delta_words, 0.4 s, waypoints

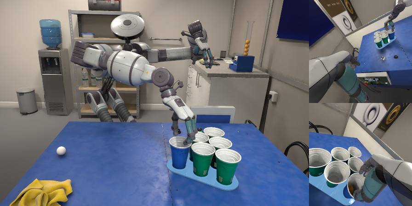R 125 431 816, 1 100 0, 56 0 -83, 60, tips 21 18 153, 30 98 154, 6 98 154. L 311 232 1450, -1 100 0, -49 0 87, 119, tips 21 14 152, 30 -130 154, 6 -130 154. Camera 579, 1 33 94, 100 -2 0

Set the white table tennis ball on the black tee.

R left 19 up 19 away 1 open 1t500500500i500500500m500500500 L right 0
